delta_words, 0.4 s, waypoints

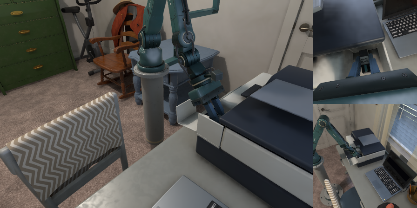R 190 407 498, 42 77 -48, -75 0 -66, 23. Camera 566, -2 57 82, 100 3 0

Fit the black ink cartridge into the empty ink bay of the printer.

R right 1 down 17 close 23
